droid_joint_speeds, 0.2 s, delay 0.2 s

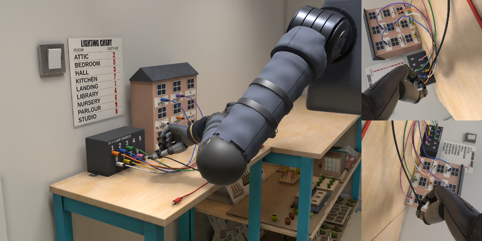R joints 94 40 -147 123 -20 -77 65, 526 -227 873, 73 -50 -47, 60 79 9, 0, tips 15 36 124, 16 58 125, 7 45 65, -10 42 57, -22 41 52. L joints 19 47 -57 123 -24 -66 5, 511 221 864, 65 60 -47, -67 74 1, 0, tips 15 -37 124, 16 -58 126, 6 -44 64, -10 -43 57, -22 -41 52. Torso joints 697. Base. Camera -183 1057 1199, 57 -79 -21, -81 -58 -1

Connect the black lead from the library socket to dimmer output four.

[0.02, 0.41, 0.21, -0.24, -0.63, 0.96, 0.10, 1.00, 0.000, 0.000, 0.000, 0.000, 0.000, 0.000, 0.000, 0.000, 0.000, 0.000, 0.000, 0.000, 0.000, 0.000, 0.000, 0.26, 0.09, -0.07, -0.12, 0.38, 0.56, -0.20, 1.00, 0.000, 0.029, 0.010, -0.004, -0.024, 0.006, 0.000, 0.000, 0.000, 0.000, 0.000, 0.000, 0.000, 0.000, 0.000, -0.007, 0.000, 0.000, 0.00]
